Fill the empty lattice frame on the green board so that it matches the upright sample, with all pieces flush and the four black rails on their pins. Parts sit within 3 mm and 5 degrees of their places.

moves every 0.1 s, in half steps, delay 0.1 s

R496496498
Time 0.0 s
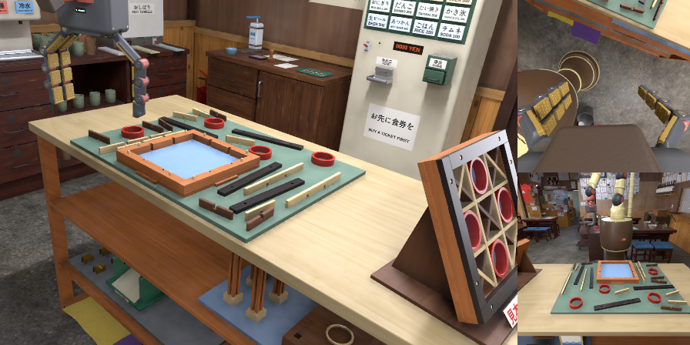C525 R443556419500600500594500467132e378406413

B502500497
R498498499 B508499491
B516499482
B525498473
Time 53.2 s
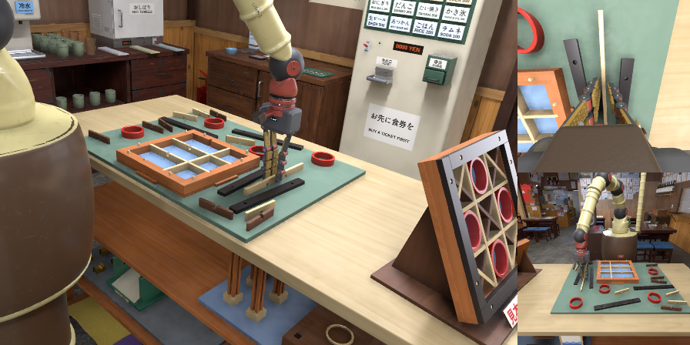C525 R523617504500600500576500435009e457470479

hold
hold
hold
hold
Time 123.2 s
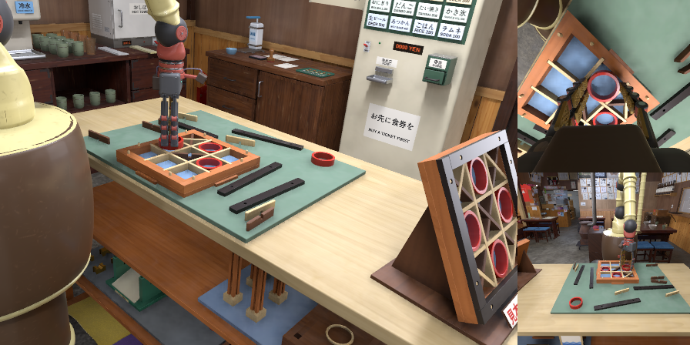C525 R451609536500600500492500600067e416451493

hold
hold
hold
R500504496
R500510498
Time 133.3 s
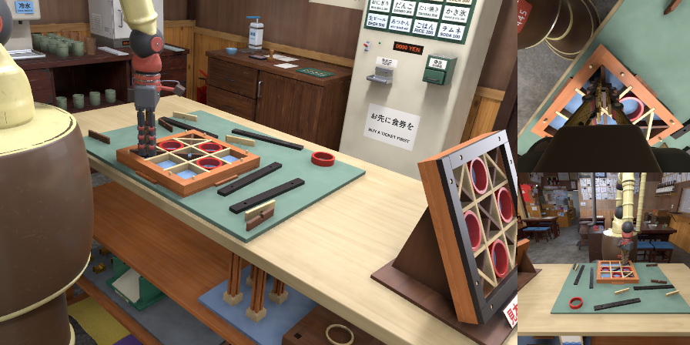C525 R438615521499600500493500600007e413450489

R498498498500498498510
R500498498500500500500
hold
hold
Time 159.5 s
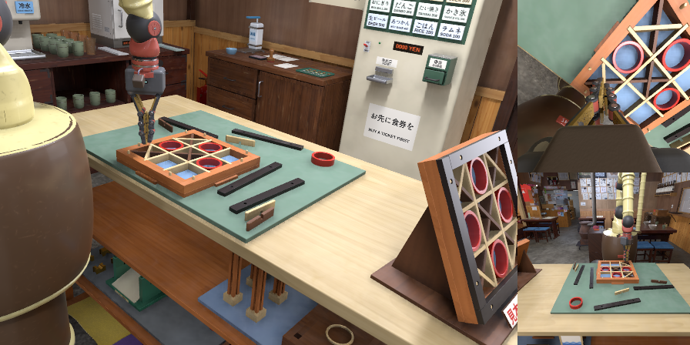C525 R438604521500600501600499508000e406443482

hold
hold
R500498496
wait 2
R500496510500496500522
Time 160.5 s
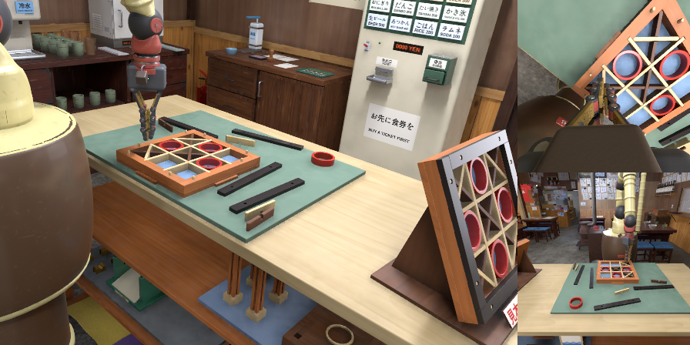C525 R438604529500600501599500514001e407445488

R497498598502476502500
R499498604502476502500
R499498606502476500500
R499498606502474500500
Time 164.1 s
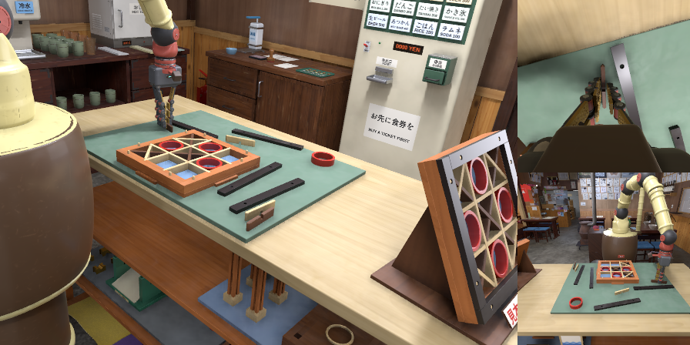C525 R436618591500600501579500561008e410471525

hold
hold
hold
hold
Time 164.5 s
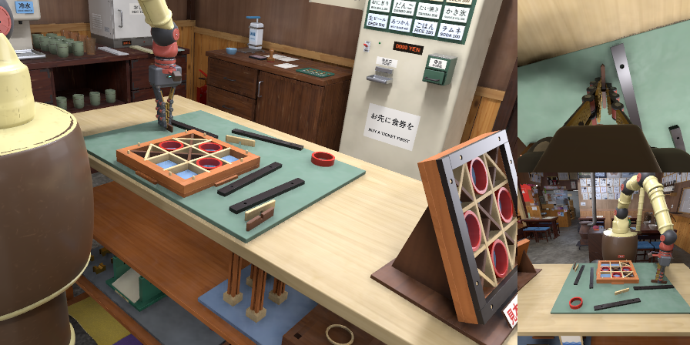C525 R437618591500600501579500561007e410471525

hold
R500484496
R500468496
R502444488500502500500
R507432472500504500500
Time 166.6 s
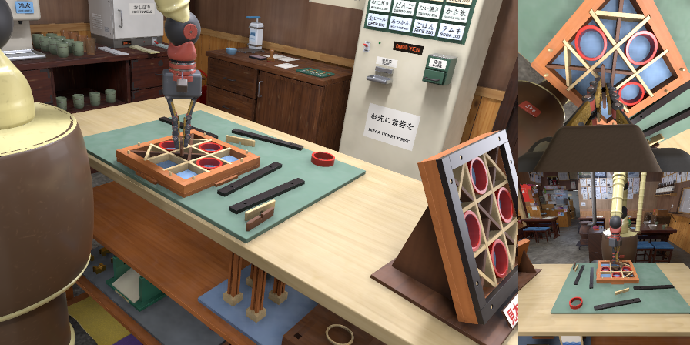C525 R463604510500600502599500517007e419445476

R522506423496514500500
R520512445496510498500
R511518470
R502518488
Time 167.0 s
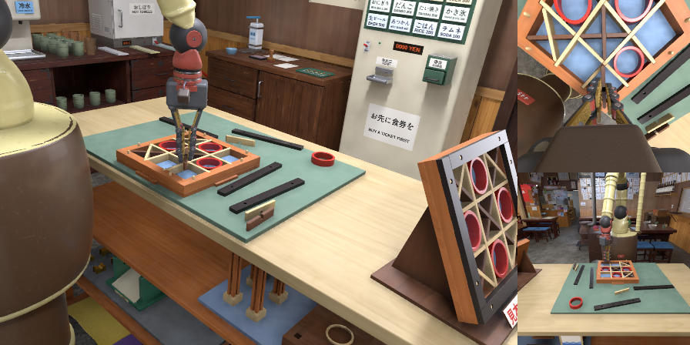C525 R468606495500600501600500508007e423446471

R498510498500500500500
hold
hold
hold
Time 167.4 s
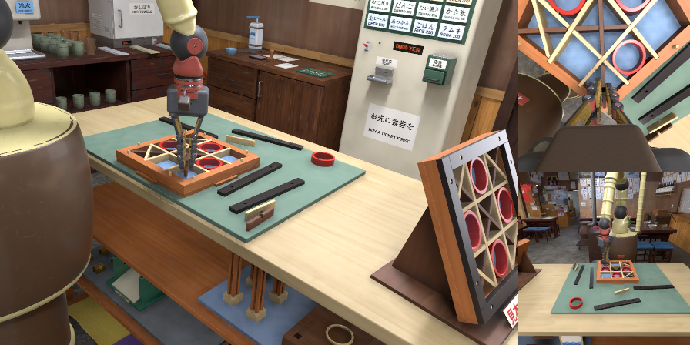C525 R468608495500600501600500508007e424447472

hold
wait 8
R498500500
hold
R498498500
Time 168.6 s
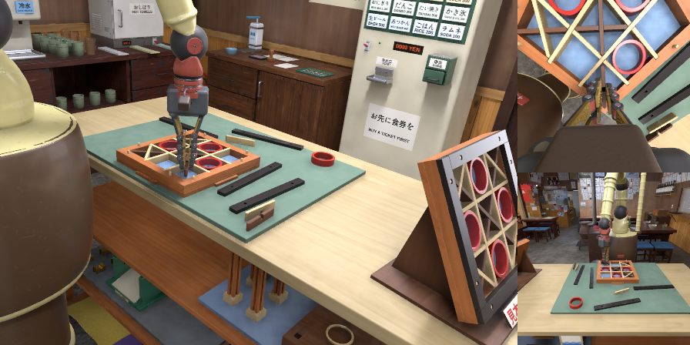C525 R468609495500600501600500508007e424448472

hold
hold
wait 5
R498500500
R498502500
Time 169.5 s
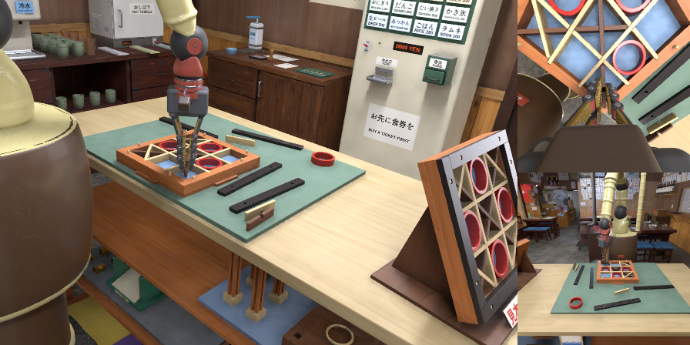C525 R468609495500600501600500508007e424448472

R498504498
R498504498
R498504498
R498504500
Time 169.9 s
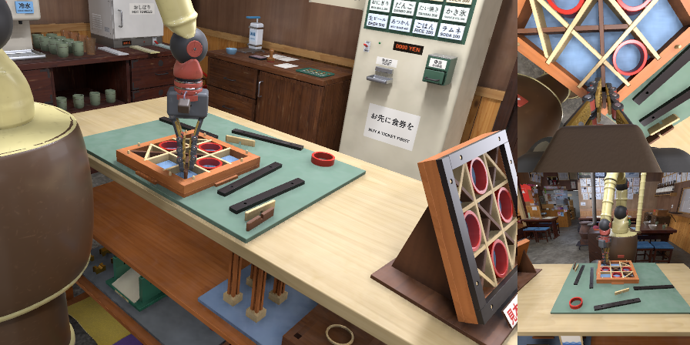C525 R468610495500600501600500508007e425448472

hold
R498500498
hold
hold
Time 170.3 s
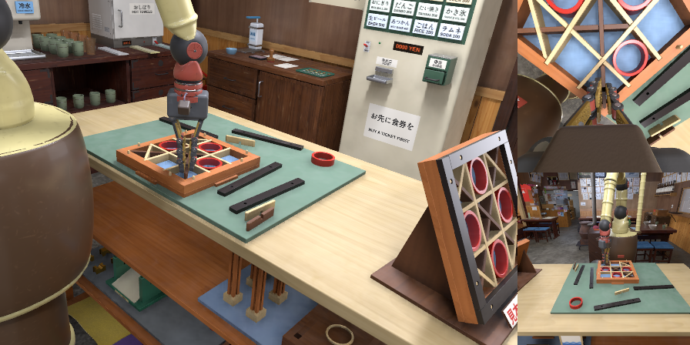C525 R468611495500600501600500508007e425449473

R498504500
R498510500
R498516500
R500514498
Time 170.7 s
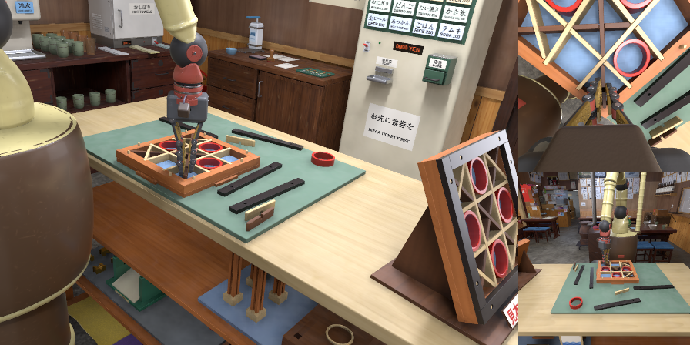C525 R468613495500600501600500508007e427450474

R500508498
R498502498500500500515
R498500500500500500510
hold
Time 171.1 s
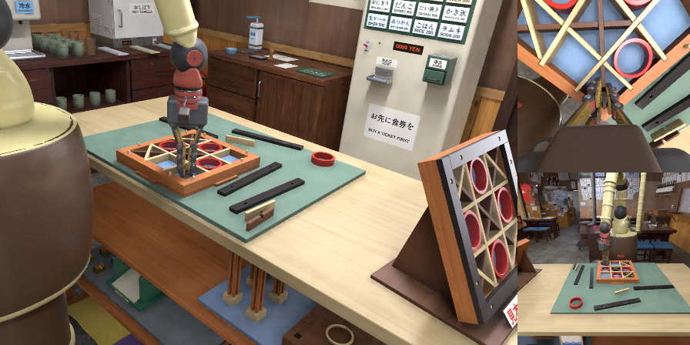C525 R468615495500600501600500508010e428452474

hold
hold
R498496498
R498496498
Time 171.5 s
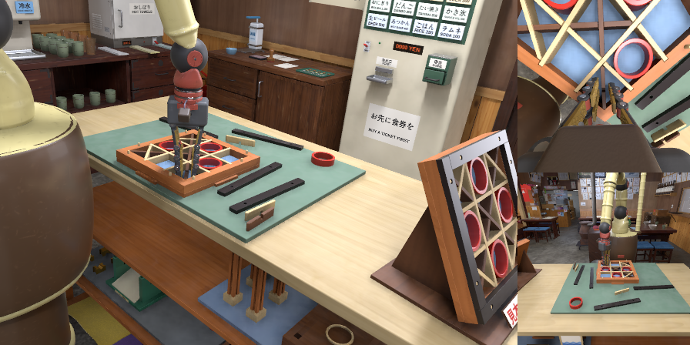C525 R468615495500600501600500508017e428452474

hold
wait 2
R498484500
R500470498
R510454488500506498500
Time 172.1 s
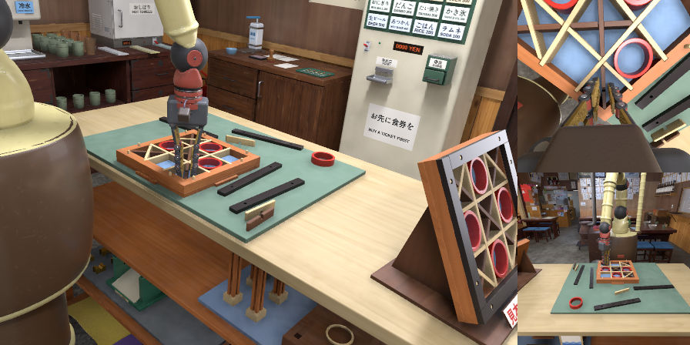C525 R468613495500600501600500508017e426450473

R523448475500512500494
R543458453500522500500
R566478434500530500500
R576494424500536502504
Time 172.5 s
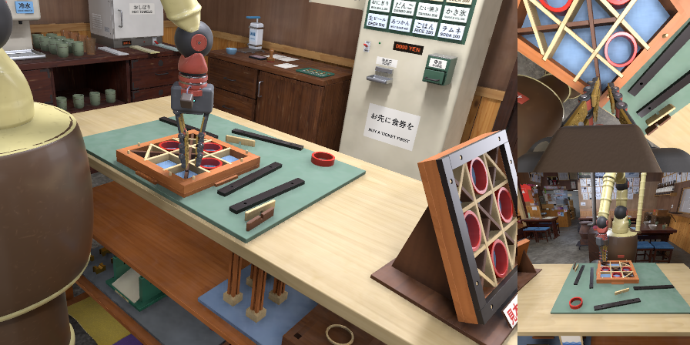C525 R475605489500600501600500497017e426446467

R578498422498536500500
R578498422498536498500
R576498420498536498500
R576498422498538500500
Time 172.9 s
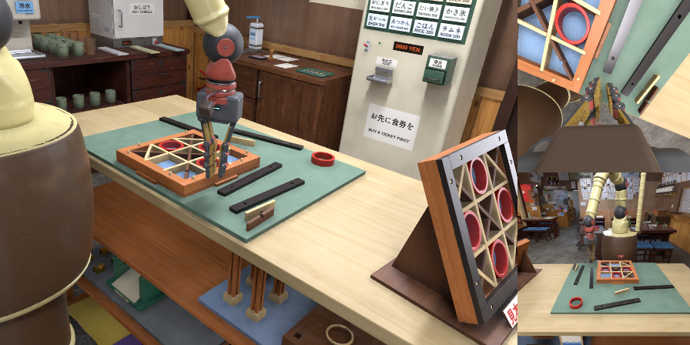C525 R491605473500600502596501471011e435449459

R576498424498536500500
R570504428496534498500
R562510436496530498500
R545522453498524498500
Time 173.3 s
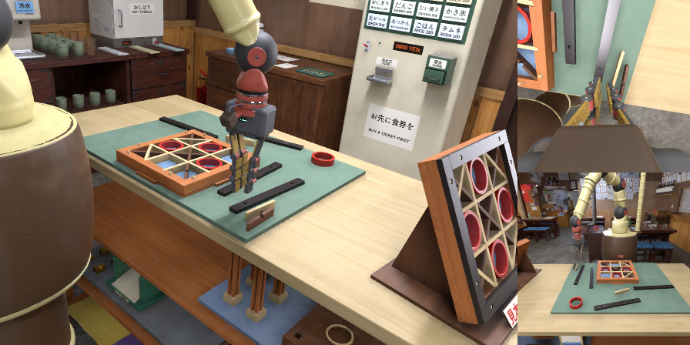C525 R507605457499600501585501448011e444454452

R529530469498516498500
R512530484498508498500
R504522494
R498510498
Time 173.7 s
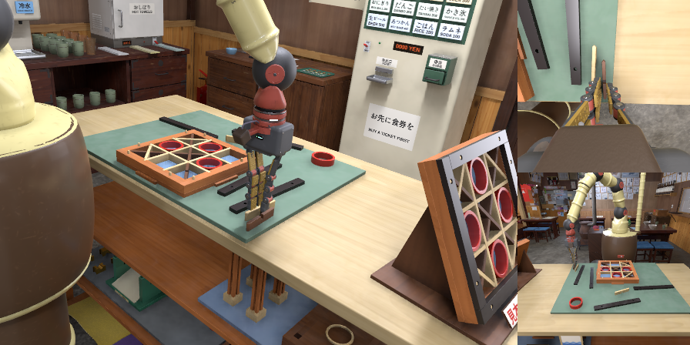C525 R513611452500600501580501440011e450459450

hold
hold
hold
hold
hold
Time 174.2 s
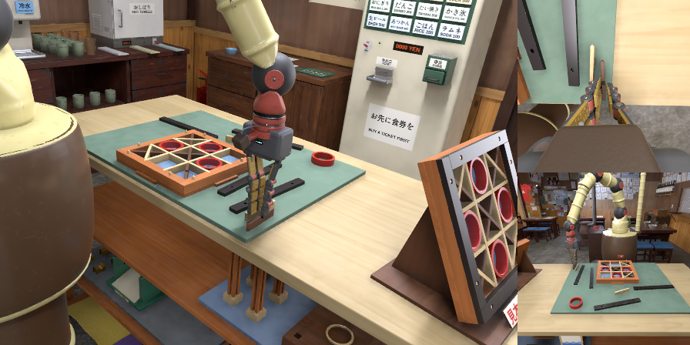C525 R513613452500600500580500440011e450460450

hold
hold
hold
R496496500
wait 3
R496500500
R496504500
R496512500
R496514500
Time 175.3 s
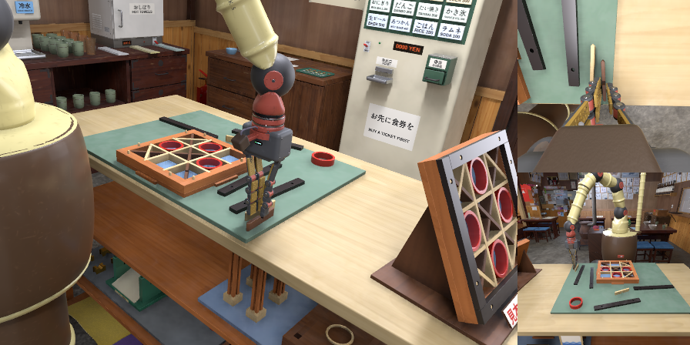C525 R513614452500600500580500440011e451461450

R496514500
R500510500
R498506500
R498504500
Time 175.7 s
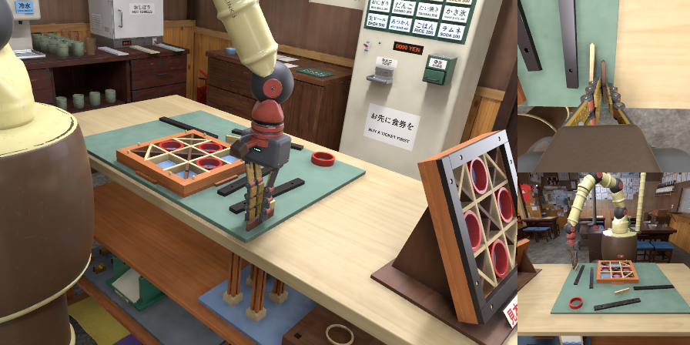C525 R513617452500600500580500440011e452463450

hold
hold
R498496500500500500489
hold
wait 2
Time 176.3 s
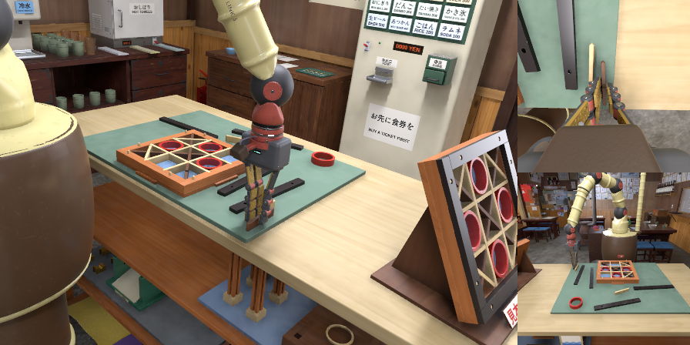C525 R513618452500600500580500440011e452463450

hold
hold
hold
hold
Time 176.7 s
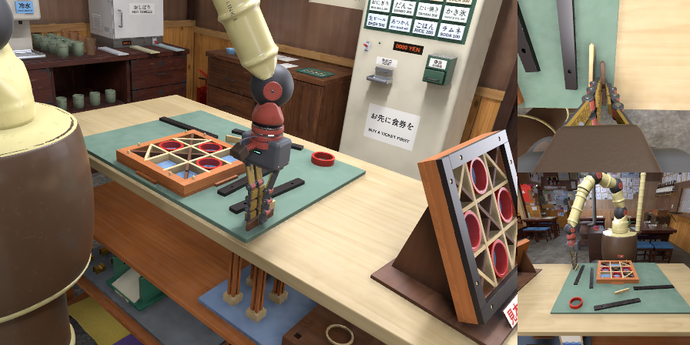C525 R513618452500600500580500440008e452463450

hold
hold
R498482500
R496466502
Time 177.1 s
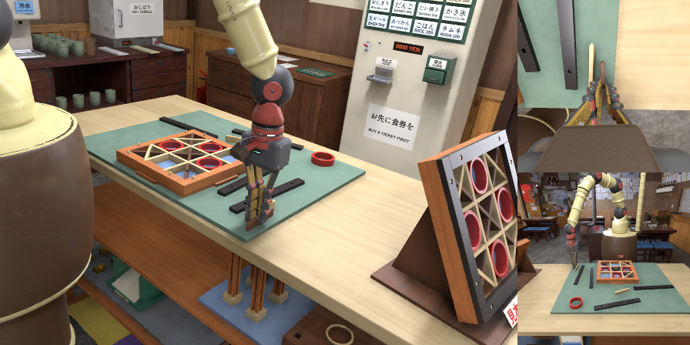C525 R513618452500600500580500440007e452462450

R496446510500504500500
R491434524500510500500
R482444556500518500500
R474464587500528500500
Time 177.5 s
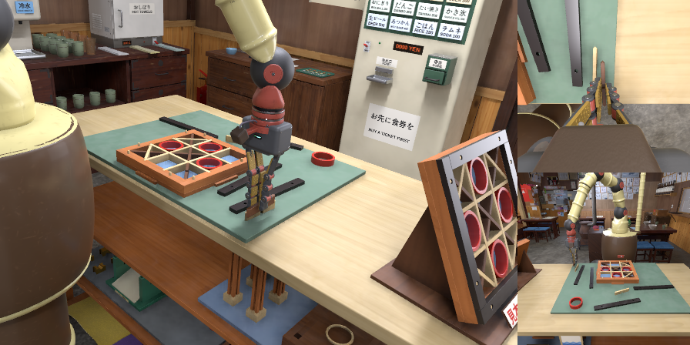C525 R511606457501600500575500434007e445455453

R467484605500534502500
R469492609502536502500
R467498607504536500500
R467498607502536500500
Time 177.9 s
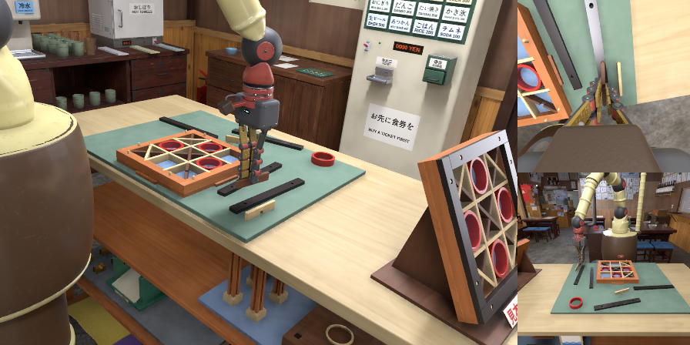C525 R506604477500600500559499419007e441453464

R465496607502536500500
R467496609502536500500
R467498609502536500500
R469498607502536500500
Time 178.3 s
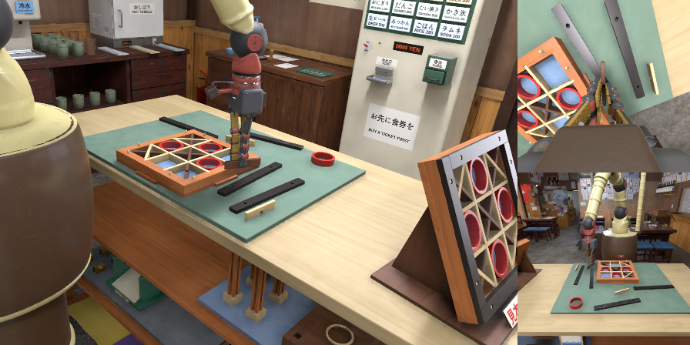C525 R499604499501600499537499407007e438453475

R471498601504534500500
R474498591504530500500
R478504573502524502500
R483514554502518502500
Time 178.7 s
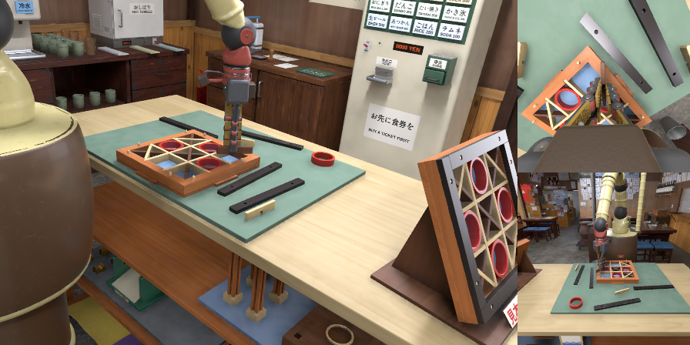C525 R493604521501600500513499401007e436455485

R489520528502510500500
R496518510
R498508500502502500500
hold
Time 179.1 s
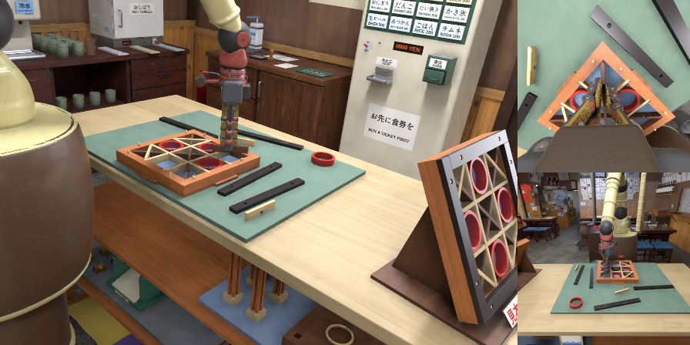C525 R492608525501600500508500400007e437457488

hold
hold
R500498498
hold
hold
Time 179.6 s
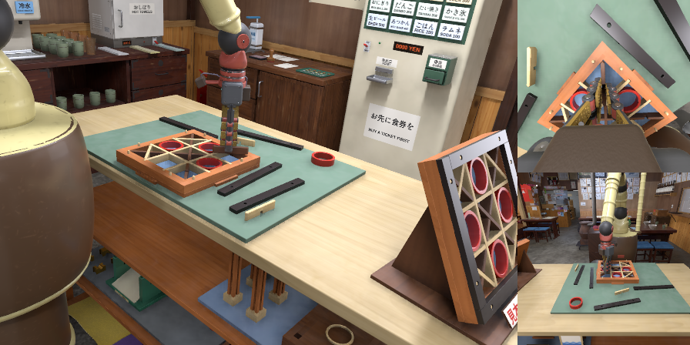C525 R492608525500600501507500400007e437458488

hold
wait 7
R498500498
R498504498
R498506498
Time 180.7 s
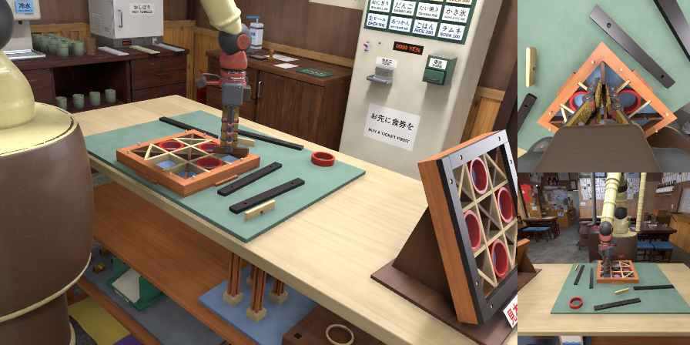C525 R492609525500600500507500400007e437458488

R498504498
R498504498
R498504498
hold
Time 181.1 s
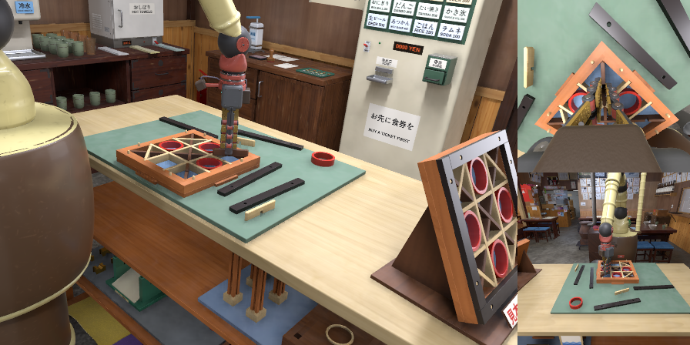C525 R492611525500600500508500400007e438459488

hold
hold
R500504500500500498500
R500512500
R498516498
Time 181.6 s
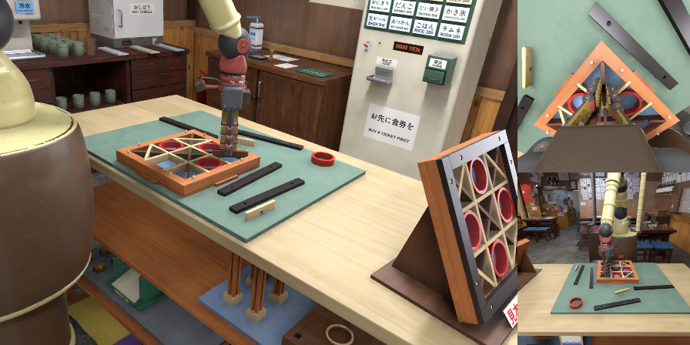C525 R492612525501600500508500400007e438460489

R498514498
R498508498
R500502498500500500514
R500498500500500500510
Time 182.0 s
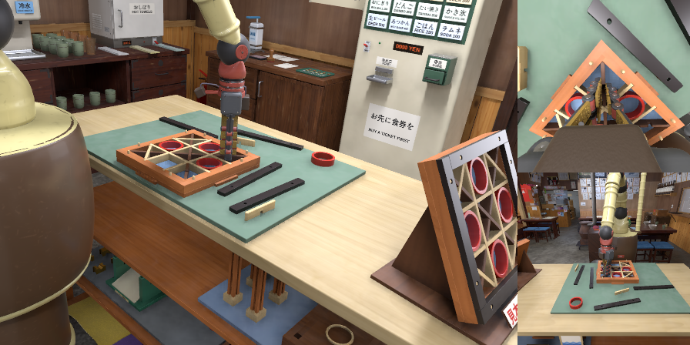C525 R492615525501600500508500400007e439461490

hold
hold
hold
R498498498
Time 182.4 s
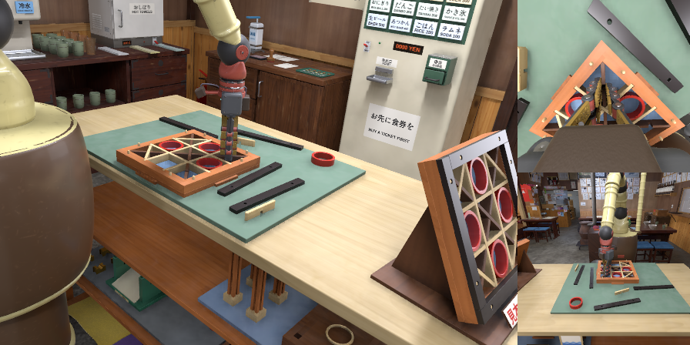C525 R492615525501600500508500400015e440461490

hold
hold
hold
R498484498
R498468502
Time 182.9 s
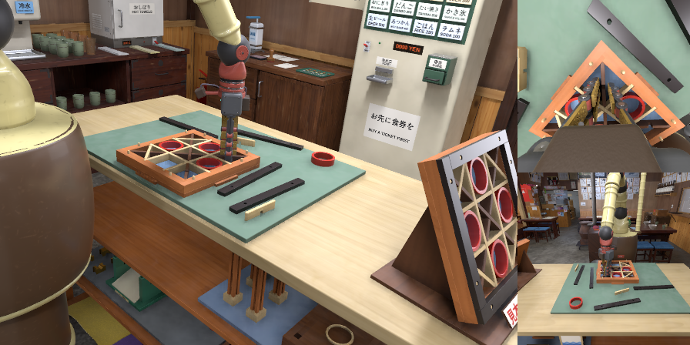C525 R492615525501600500508500400018e439461489

R502450518500504500500
R505446538500510500505
R512460572500518500500
R515482598500526500500
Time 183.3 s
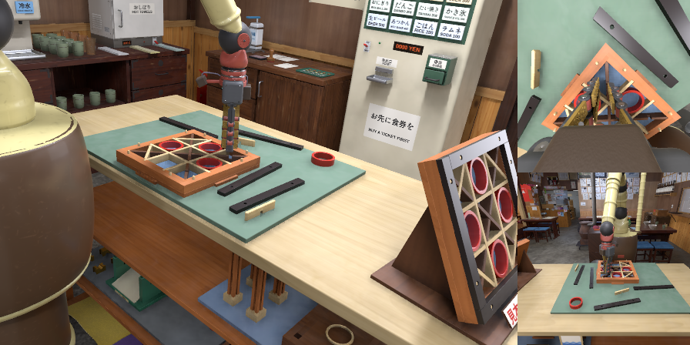C525 R493606530501600500503500400017e436458491

R519496611500530500500
R519498611500530500500
R517498603502528500500
R515502594502524500500
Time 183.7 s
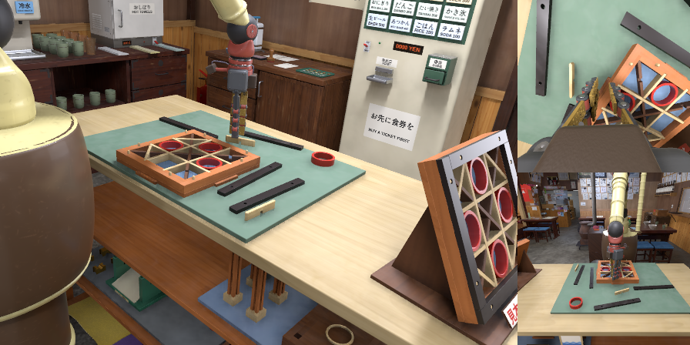C525 R497605553501600499482499402022e439465503

R510514572502518500500
R507524550502514498500
R505526526
R502520508502504498500
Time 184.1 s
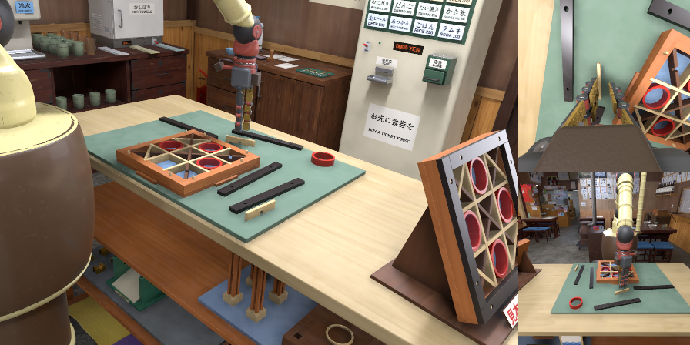C525 R499609568501600499469499405023e441473511

R500512498
R500504498502500500500
R500500498
hold
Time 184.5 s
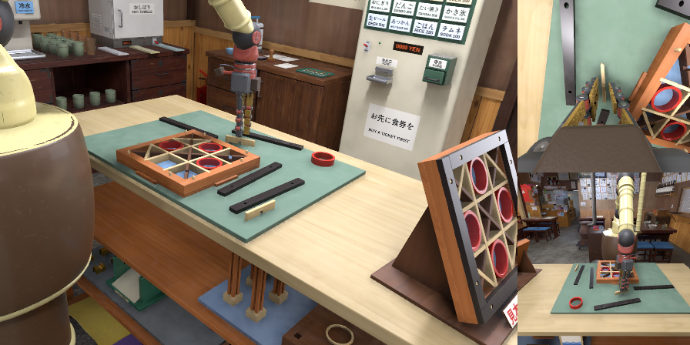C525 R499612568501600500469500405022e441474511

hold
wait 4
R500496496
hold
hold
